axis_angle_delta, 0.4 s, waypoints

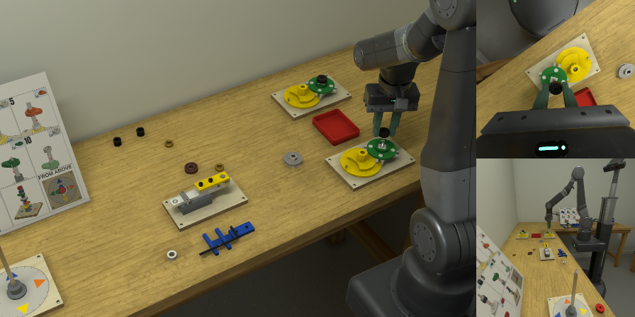R 414 -122 95, 0 1 -100, 40 92 1, 26. Camera -415 666 1061, 64 -32 -69, -45 -89 0

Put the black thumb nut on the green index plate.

position: 0.2 -0.7 -1.7; rotation: -0.26 0.17 0.95 1.6; gripper: 0.0
